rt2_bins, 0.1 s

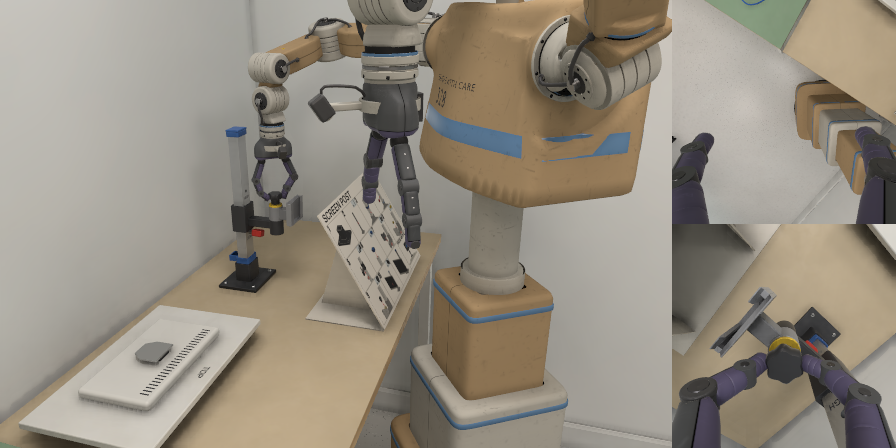R 378 -417 1013, 2 -1 -100, 99 11 2, 26, tips 0 -21 145, 0 22 146. L 351 347 1225, 0 0 -100, 0 -100 0, 126, tips 0 75 146, 0 -74 147. Base. Camera 558 925 1447, -23 -91 -36, -97 25 -3

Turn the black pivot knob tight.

0 128 128 128 129 127 100 232 128 128 128 128 128 128 128 128 128 128 128 128 0 128 128 128 128 128 128 128 128 128
